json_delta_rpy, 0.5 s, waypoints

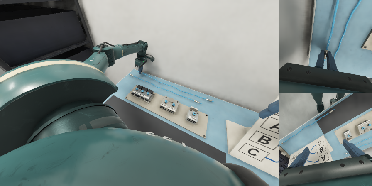R 397 -127 291, 0 0 -100, 0 100 0, 110. L 525 538 39, -2 5 -100, -96 -29 0, 10. Base. Head 48 48. Camera 82 58 499, 45 50 -74, 74 -67 0

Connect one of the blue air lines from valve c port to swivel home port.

{"right": {"position": {"x": -0.2, "y": 0.5, "z": -0.1}}, "left": {"position": {"x": 28.0, "y": -52.3, "z": 0.2}, "rotation": {"roll": 0.1, "pitch": 0.0, "yaw": -3.5}, "grip": 0.00}, "base": {"forward": 1.0, "left": 19.4, "turn_left": 3.2}}
